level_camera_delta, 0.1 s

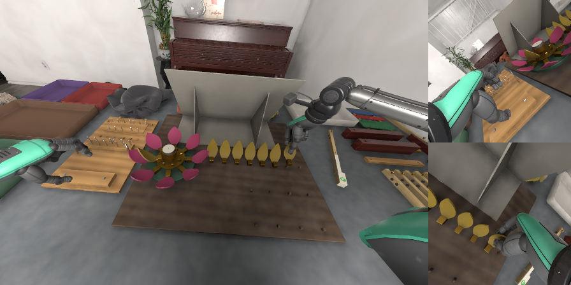R 292 359 340, -2 90 -44, 4 44 90, 0, tips 16 40 124, 20 54 125, 6 52 125, -10 42 56, -22 42 51. L -348 332 226, 15 91 39, -33 42 -84, 58, tips 15 -10 124, 24 -84 125, 6 -83 126, -10 -41 66, -21 -39 60. Base. Camera 428, 4 70 71, 100 -6 0

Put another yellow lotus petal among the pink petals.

R501497500t504532483i500483492m498484490r500500500l500500500 L500500500500500500501t500500500i500499500m500500500r500500500l500499499 B500500500
